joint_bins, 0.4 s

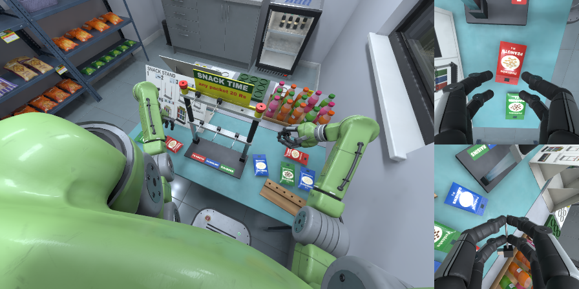R joints 6 -18 87 47 82 -127 1, 541 -98 215, 21 57 -79, 57 59 57, 0, tips 19 -6 146, 18 7 146, -18 7 146, -18 -7 145. L joints 39 -18 85 42 53 -139 14, 404 463 123, 0 0 -100, -100 0 0, 45, tips 18 31 146, 18 -30 146, -18 -30 146, -18 30 146. Torso joints 671. Base. Camera 95 28 752, 47 21 -86, 40 -92 0

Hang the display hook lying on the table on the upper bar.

152 91 157 142 193 112 116 1 128 128 128 128 128 128 128 128 128 128 128 128 128 128 128 128 128 128 128 91 128 128 128 128 128 128 128 128 128 128 128 128 128 128 128 128
